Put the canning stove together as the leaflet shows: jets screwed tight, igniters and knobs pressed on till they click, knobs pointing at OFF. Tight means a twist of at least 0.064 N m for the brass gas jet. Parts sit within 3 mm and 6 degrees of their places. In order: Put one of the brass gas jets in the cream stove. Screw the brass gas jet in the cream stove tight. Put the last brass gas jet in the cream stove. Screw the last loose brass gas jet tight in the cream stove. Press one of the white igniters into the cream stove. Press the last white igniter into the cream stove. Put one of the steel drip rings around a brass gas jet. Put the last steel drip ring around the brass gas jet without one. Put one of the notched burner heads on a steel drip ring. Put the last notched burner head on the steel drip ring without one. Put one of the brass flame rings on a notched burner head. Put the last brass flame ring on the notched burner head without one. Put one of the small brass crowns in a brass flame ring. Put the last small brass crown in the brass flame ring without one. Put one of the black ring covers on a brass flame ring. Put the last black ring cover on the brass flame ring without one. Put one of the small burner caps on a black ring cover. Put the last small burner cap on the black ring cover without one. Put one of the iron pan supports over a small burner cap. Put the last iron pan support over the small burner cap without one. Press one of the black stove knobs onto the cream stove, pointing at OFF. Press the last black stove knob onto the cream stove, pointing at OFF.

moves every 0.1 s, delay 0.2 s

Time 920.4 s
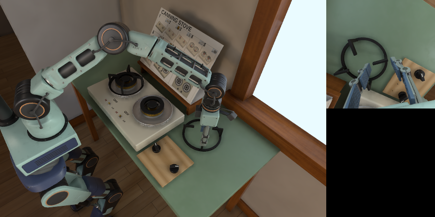C549 R543699391500600501486501401059e464597409

R500501500
R501506500e501505504
R501511501500499500500
R501512501
R500509500500499500460
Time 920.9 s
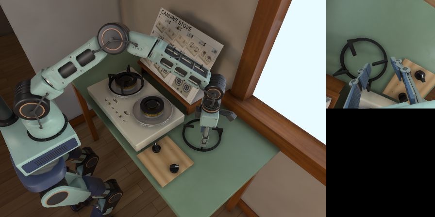C549 R544701391500600501486501401059e465598410

R500505500500500500460
R500501500500500500460
R500500500500500500460
R500499500500500500490
R500499500500500500490
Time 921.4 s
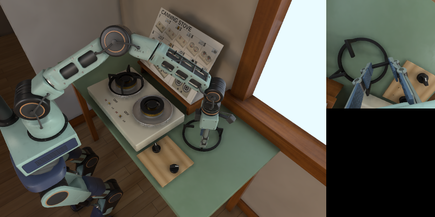C549 R544704391500600501487501401047e465599410

R500499500500500500490
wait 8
R500485499
R499472498
R495462497
R488460492
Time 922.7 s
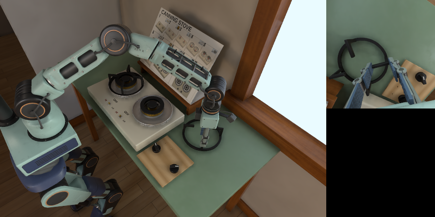C549 R544700390500600500487500401047e465599410

R478461487
R468465484
R457470482
R450474482501500500500
R446479490
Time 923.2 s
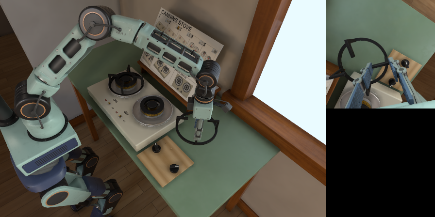C549 R532681384500600500487500401047e454584408

R447483501e457470498
R450485515
R453485527
R458484540
R463486549502499501500
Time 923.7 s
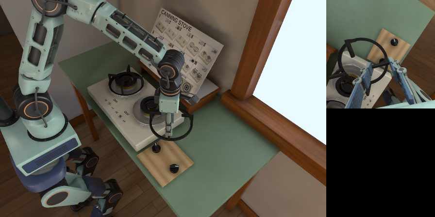C549 R504672385501600500487500401047e430565406

R470491551
R478499544
R486508535
R492515525
R496524514
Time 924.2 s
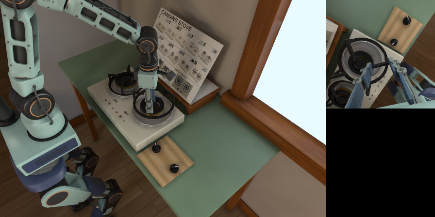C549 R488668409501600500488500401047e410557404

R499530504
R500527500
R500520500
R500510501
hold
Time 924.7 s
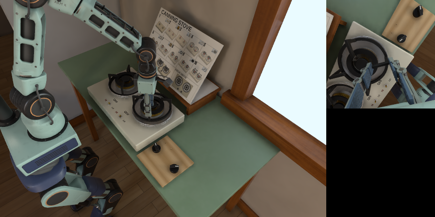C549 R487683414500600500488500401047e416561411

hold
hold
R500499500502500500500
R500501500
R500505500
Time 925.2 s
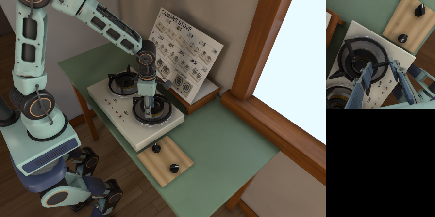C549 R487684414500600501488501401047e417561411

R500508500
R500507500
R500505500501500500500
R500502500
hold
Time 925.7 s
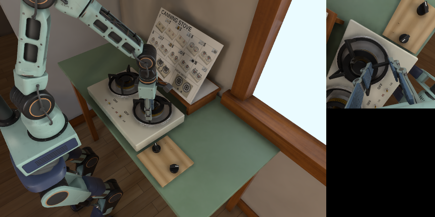C549 R487688414500600501488501401047e419562412

hold
R500501500500500500515
R500501500500500500509
hold
hold
hold
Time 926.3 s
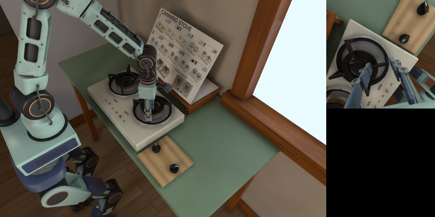C549 R487689414500600501488501401056e420562413

hold
hold
hold
R500501500
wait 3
R499490500
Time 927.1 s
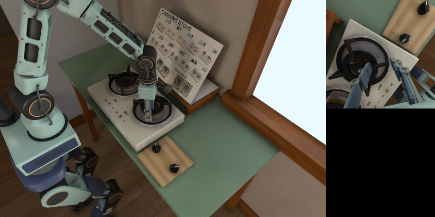C549 R487689414500600501488501401056e420562413

R500481499500500500467
R503480493
R507485485
R513492474500499501500
R518498464500498500500
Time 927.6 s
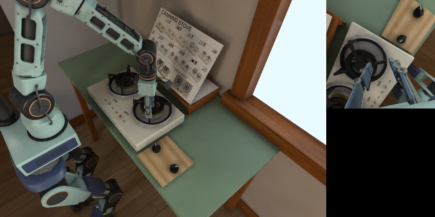C549 R488681411500600501488501401037e417560409

R524507453500497500500
R528512447500497500500e534513499
R530516445500497500500
R530518446499497499500
R526524449499497499500
